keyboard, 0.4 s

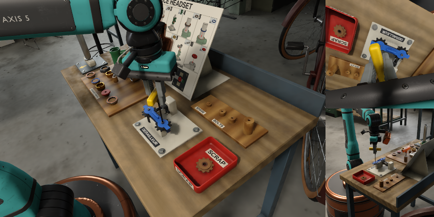R -65 336 443, 0 100 2, -93 0 36, 15. Camera 1291, -10 64 76, 99 15 0

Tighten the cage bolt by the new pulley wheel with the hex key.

> w1 e40 x15
